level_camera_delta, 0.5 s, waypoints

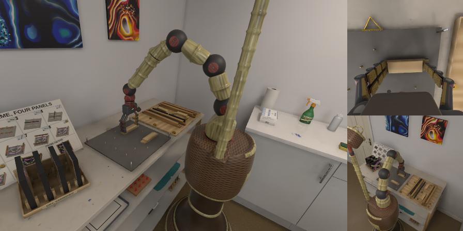R -244 622 1001, 0 100 0, 51 0 86, 112. Base. Camera 1515, 5 45 89, 99 -10 0

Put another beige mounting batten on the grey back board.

R517448530500487500500
